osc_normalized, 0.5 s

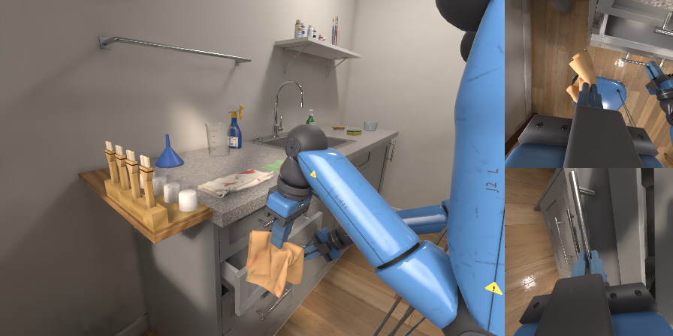R 416 -86 653, 69 30 -66, 69 1 72, 12. L 335 185 892, 21 0 -98, 2 -100 0, 3. Base. Camera 78 554 1199, 64 -70 -31, -73 -68 1

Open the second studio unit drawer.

[-0.013, 0.000, 0.000, 0.000, 0.000, 0.000, 1.00, 0.000, 0.000, 0.000, 0.000, 0.000, 0.000, 1.00, 0.000, 0.000, 0.000]
